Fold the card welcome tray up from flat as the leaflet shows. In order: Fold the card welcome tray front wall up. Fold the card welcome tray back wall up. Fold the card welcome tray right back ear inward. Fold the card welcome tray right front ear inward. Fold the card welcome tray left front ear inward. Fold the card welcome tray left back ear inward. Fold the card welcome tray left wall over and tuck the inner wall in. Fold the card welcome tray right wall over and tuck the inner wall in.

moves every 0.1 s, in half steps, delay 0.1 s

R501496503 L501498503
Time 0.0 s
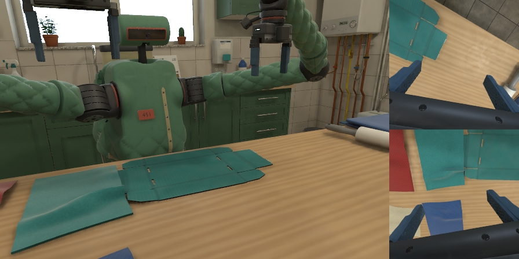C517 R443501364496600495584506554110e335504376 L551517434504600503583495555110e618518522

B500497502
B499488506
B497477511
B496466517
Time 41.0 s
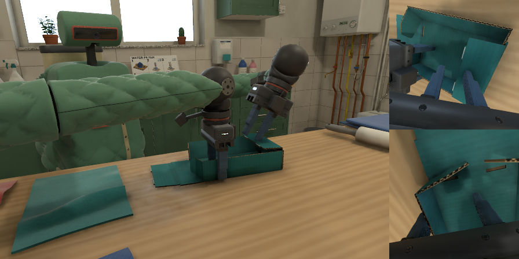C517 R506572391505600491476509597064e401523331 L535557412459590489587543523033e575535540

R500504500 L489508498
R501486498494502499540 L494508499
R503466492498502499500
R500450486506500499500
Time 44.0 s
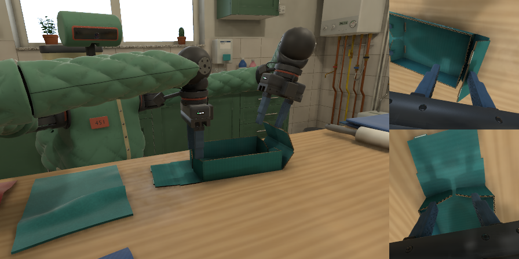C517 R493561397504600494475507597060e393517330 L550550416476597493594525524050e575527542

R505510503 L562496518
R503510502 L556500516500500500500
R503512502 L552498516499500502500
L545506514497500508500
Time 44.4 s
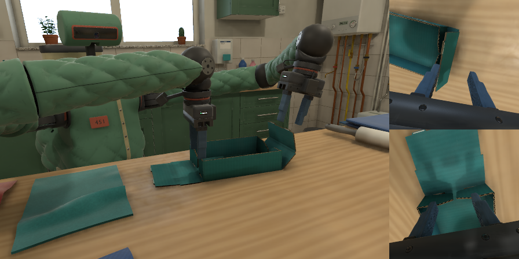C517 R495561397503600494475507597060e394517330 L565550420480598494595521525050e575527546

L539518513497500512500e502520508
L530528509495500516500
L519530507495500516500
L502534501496500518500
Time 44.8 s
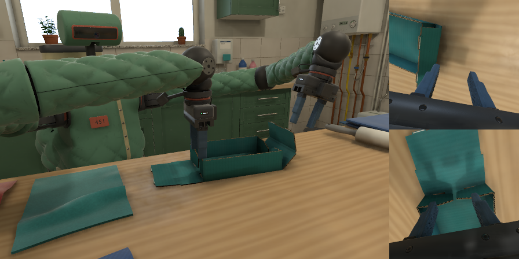C517 R495561397503600494475507597060e395517330 L574553423471596492592530524050e575530550

L489534495496500518500
L483528494496500514500
R502512501501502498500 L486522496496500510500
L491510499499500506500
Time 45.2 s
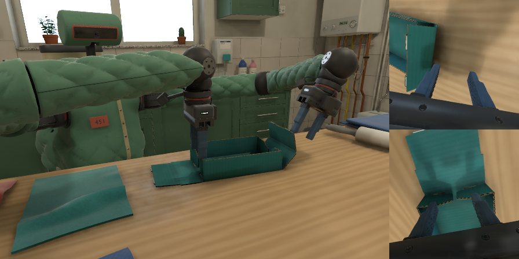C517 R495561397503600494475507597060e395517330 L573561422460591489588542523050e575537551

hold
hold
L474504493495498516500
L451508488492500528500e501532494
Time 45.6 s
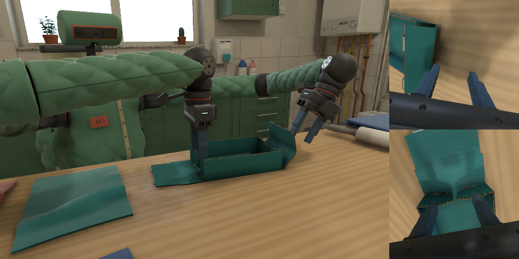C517 R495561397503600494475506597060e395517330 L572563422457590489587544523050e575538551

L440500486497504531500
L437484487504510528500
Re506518499 L436484489513516520500e503504446
L439486492521520511500
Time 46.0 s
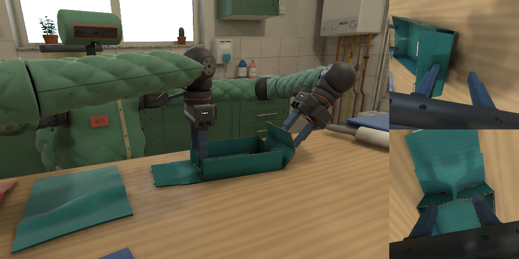C517 R495561397503600494476506597060e395517330 L561564420439579489576562520050e576543549

L442492494526520500500
L449500499527518491496
L457508504528518482500
L469512509528516478491
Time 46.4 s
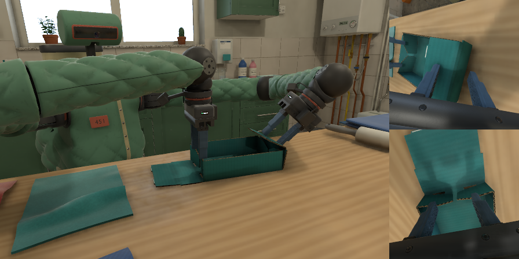C517 R495561397504600494476506597060e395517330 L551562418437577508577561520050e576540538

L478512512529514476500e495474447
L488510516531512477494
L493512519531510477500
R497512501 L494514517531510477495e491458454
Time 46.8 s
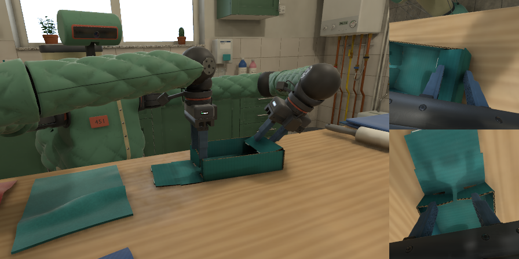C517 R495561397504600494476506597060e395517330 L545565421454582534589541522035e575534528

L495516516531510477500e484418454
L495516516531508477493e474394451
L498514515531506477500e467394447
L496510514531504477476e464400440
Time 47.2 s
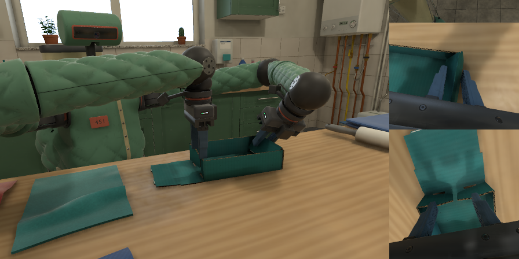C517 R495561397504600494476507597060e395518330 L545567423468579553595523523026e571518521

L501500510522502480500e470426450
L503496507513502487500e477452462
L504492505
L507490504
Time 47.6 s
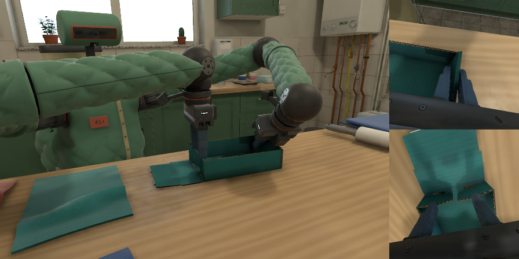C517 R495561397504600494475506597060e395518330 L544569425481571568597504523014e565500513

L508492505e497502489
hold
hold
hold
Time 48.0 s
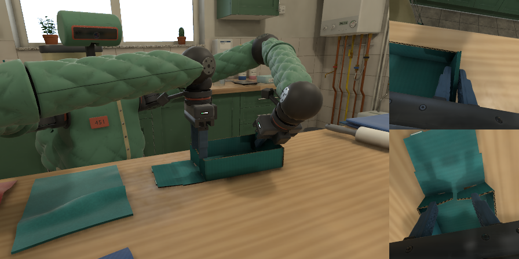C517 R496561397504600494476506597060e395518330 L545568426482571568597503523013e564498513

hold
L501508503507500497500e497506475
L501520503511500493500
L498524503510500495500e493510465
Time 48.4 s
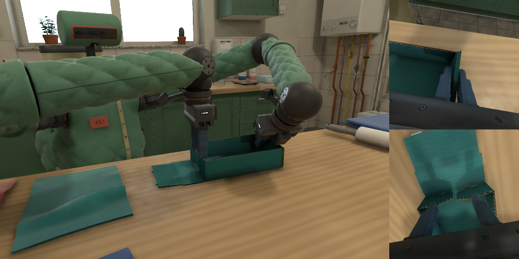C517 R496561397504600494476506597060e395518330 L546569426483571568597501523011e564498512

L498530503
L498536503
L499542502
hold
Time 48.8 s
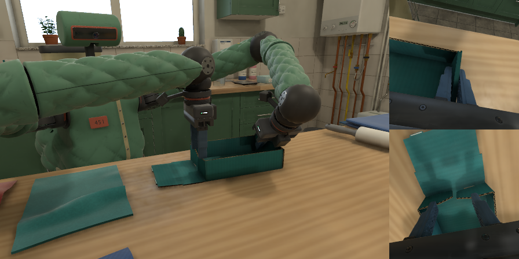C517 R495561397504600494476507597059e395518330 L546569426485571569597498523010e563497511

hold
hold
L497532505515500502504
hold
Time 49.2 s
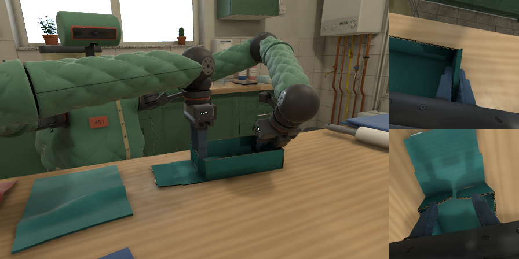C517 R495561397504600494476507597060e395518330 L546570426486573567597498523009e563497511

hold
hold
L494526506
hold
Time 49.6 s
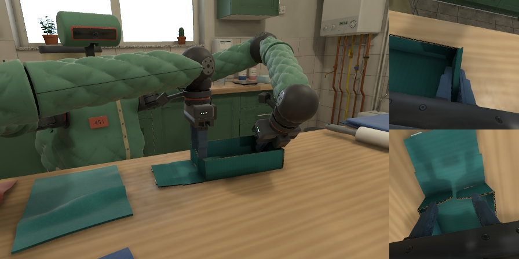C517 R495561397504600494476507597060e395519330 L546571426487574566597497523010e563498512

L494524506520500506519
L494520506
L494514506
L494496506517500506500
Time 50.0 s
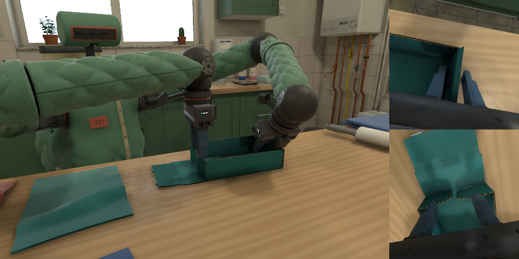C517 R495561397504600494476506597060e395518330 L546571425487574565597497523029e564497512

L494476506516500505500e494496475
L497458498502502501500
R498512499500500500510 L499442487484502495500
R496506502 L499440478466500490500e496474528
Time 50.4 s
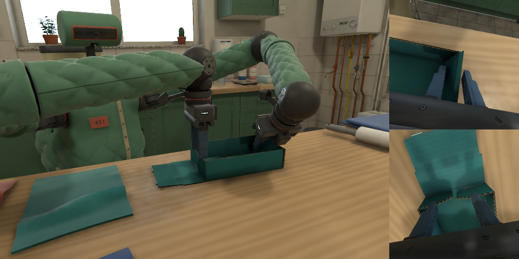C517 R496561397504600494476506597059e395518330 L546567425486574566597498523029e563495512

R496498502 L497444467455500486511
R499490502 L474460455444500484500
R501472498501500498486 L445482449438500482500e502494539
R484466495501532498500e484484499 L438514456440500483500
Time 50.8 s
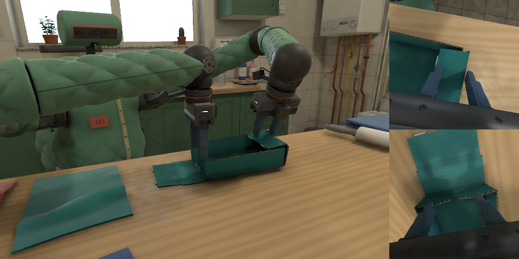C517 R495560397503600494476506597070e395517330 L546557420493589545597496524040e562489523

R460472492503574499500 L446538466444500484500
R442490487504598498500e440484486 L467550482463500491500
R432506481504606498500 L484556492483500497500
R427522478504610498500e417498481 L494552499
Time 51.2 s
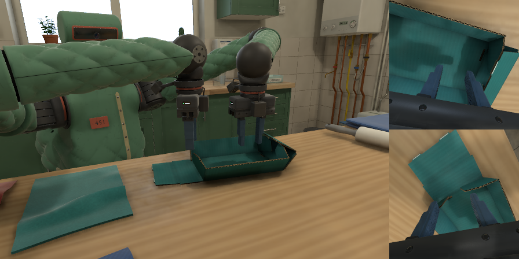C517 R487555397502600495521505598055e387512329 L534563412504600503597495526040e564491531

R425540477504610498500 L497542501
R436546481504604498500e429514486 L499526502
R449552487504602498500 L499522502
R473546495503566499500 L497518501e502510485
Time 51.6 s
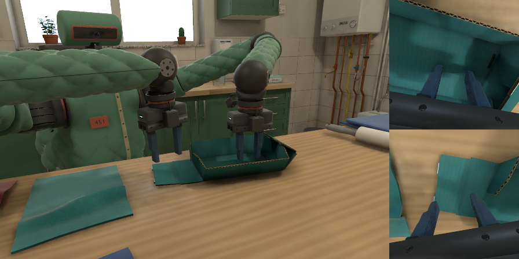C517 R472563396500600496585501553055e369512326 L534572411504600501596495526040e566495531

R489538498502526501500 L499518502
R497524501500506500500 L500512500
hold
hold
